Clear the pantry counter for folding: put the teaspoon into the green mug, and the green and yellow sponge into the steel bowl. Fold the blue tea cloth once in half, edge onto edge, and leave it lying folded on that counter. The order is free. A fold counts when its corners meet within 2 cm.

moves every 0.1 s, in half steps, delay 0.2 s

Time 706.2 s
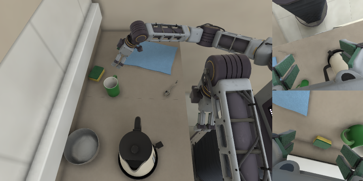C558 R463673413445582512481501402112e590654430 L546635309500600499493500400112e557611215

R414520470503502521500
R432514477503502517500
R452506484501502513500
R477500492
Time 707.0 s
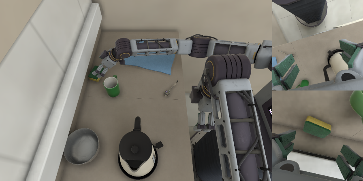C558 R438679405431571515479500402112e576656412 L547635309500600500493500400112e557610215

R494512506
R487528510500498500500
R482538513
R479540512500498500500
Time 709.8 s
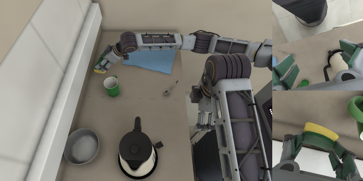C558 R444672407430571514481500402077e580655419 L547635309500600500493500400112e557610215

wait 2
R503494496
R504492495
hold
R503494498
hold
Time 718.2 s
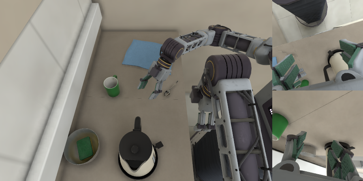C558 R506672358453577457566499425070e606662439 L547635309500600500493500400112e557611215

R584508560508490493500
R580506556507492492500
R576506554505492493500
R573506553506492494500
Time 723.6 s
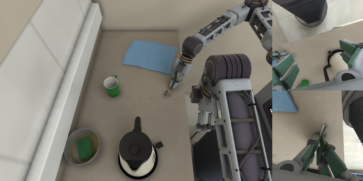C558 R543697384469587461577500437007e648633455 L547635309500600500493500400112e557611215

R502446499
R502434499
R502434499
R502440499
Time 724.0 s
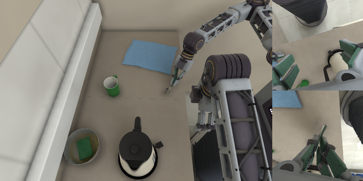C558 R543689384468587461577500437007e649632455 L547635309500600500493500400112e557611215

R501464497
R501486497
hold
hold
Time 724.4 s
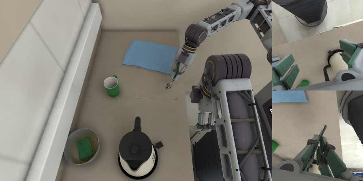C558 R543679384469587461577500437007e649631455 L547635309500600500493500400112e557611215

hold
R480488497511492508500
R456480495522482515500
R439474493529478518500
R433470492532476521500
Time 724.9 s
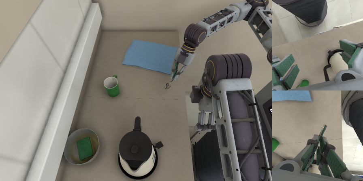C558 R540678384467587464580506440007e647633455 L547635309500600500493500400112e557611215

R429468492537472521500
R426466491540470521500
R422466491541470520500
R416462490545468518500
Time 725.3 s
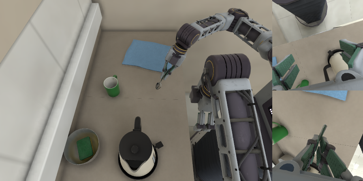C558 R525673383461590479588529461007e629647452 L546635309500600500493500400112e557611215

R416462490548468516500e399504451
R413460489550468515500
R412460490551466513500
R413460489552466510500
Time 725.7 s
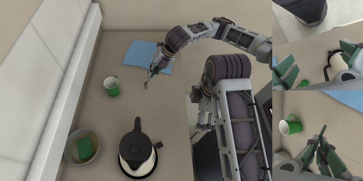C558 R507666381454589498589546496007e608653443 L546635309500600499493500400112e557611215

R414460491551468508500
R416462490551470505500
R414460491552470503500
R414460491554470502500
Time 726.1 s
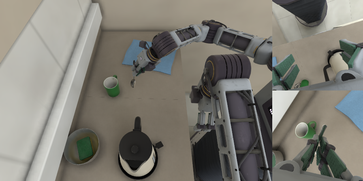C558 R488659380448583517583545534007e591649432 L546635309500600499493500400112e557610215

R414460491555470499500
R414460491555472496500
R419468491552476494500
R433492492544480496500
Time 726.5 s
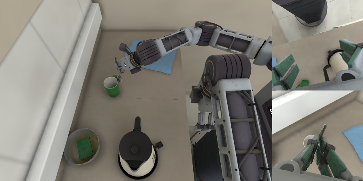C558 R469651378443574536572524565007e578640419 L546635309500600499493500400112e557610215

R453520494533484497500
R476544498
R493556499
R501560502
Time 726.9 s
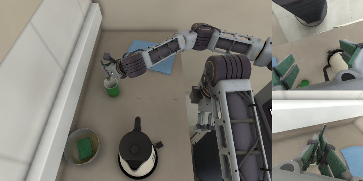C558 R456653377441564549564500577007e570635408 L546635309500600500493500400112e557610215

R501558502e503522501
R501556502e502520499
R500552500e500522496
R500548500e499520494
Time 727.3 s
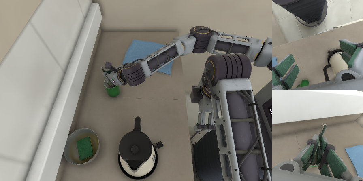C558 R456666377440564548563500577007e571640408 L547635309500600500493500400112e557610215

R500534500502500499514
R502514499500500500507
hold
hold
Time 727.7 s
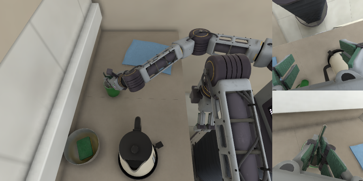C558 R455676378441564549563500577012e571644408 L546635309500600500493500400112e557610215

hold
hold
R507472496
R514444492
R519418489
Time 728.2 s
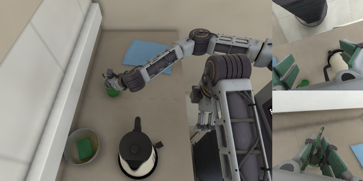C558 R455676378440564549563500577014e571644408 L547635309500600500493500400112e557610215

R527414491497504499505
R542440513483514498500
R555478540468524495520
R558518562459530493500
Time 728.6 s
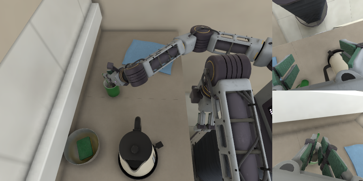C558 R459661376441564548564501577015e571639409 L547635309500600500493500400112e557610215

R556536567459532493528
R552542560464532493500
R547538551468530493532
R547538551469532490500
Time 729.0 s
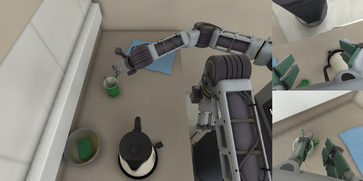C558 R470662387452578540578517560043e578642419 L547635309500600500493500400112e557610215

R549540555469534490521
R555544561468538488500e535516533
R558546566467540486500
R559546568468542484500
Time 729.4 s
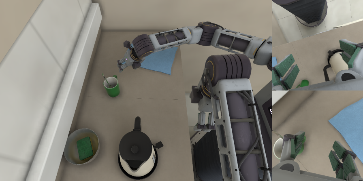C558 R480671398465589530591524535083e585647427 L546635309500600500493500400112e557610215

R561546567469544481500
R561546567470546480500
R559546563473544481500
R552550556479538482500
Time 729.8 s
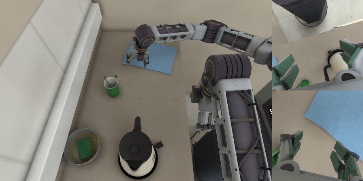C558 R493682413483597515598517500085e595651435 L547635309500600500493500400112e557611215

R542552545484530484500
R523548524491518489500
R508540507
R503522496
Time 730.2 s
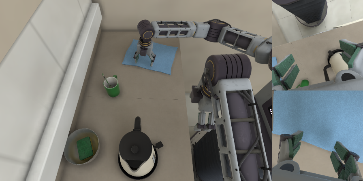C558 R504693426498600501595502470085e603654440 L547635309500600500493500400112e557611215

hold
hold
hold
R502496499
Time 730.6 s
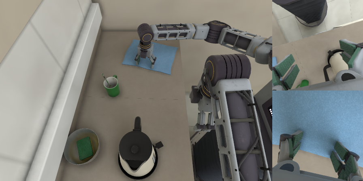C558 R504699427500600500594500467085e603656439 L546635309500600500493500400112e557611215

R502498499
hold
R503500498
R503500498
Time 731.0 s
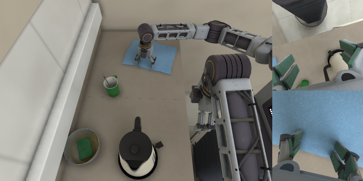C558 R505699427500600500594500467085e603656440 L547635309500600500493500400112e557611215

R502500499
R502500495
R503500477500496500500
R507500459500492500500
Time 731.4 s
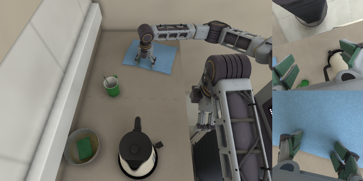C558 R505700427500600500594500467085e603656440 L547635309500600500493500400112e557611215

R507500448500490500500
R508500441500488500500
R508500441500488500500
R509500442500488500500
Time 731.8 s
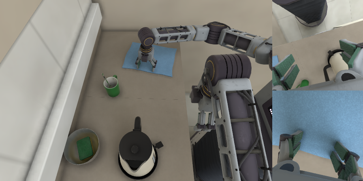C558 R505700419500600500596500473085e603657439 L547635309500600500493500400112e557611215

R509500442500488500500
R510500440498488501500
R509500442498488501500
R509500442500488500500
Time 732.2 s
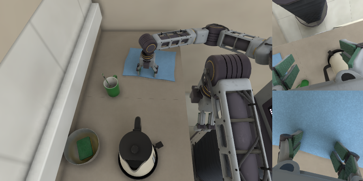C558 R507700407500600500598500481085e601659437 L547635309500600500493500400112e557611215

R509500442500488500500
R508500445500490500500
R507500452500492500500
R506500462500492500500
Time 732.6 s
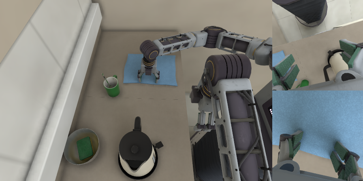C558 R508700395500600500599500490085e599660435 L547635309500600500493500400112e557611215

R505500476
hold
hold
hold
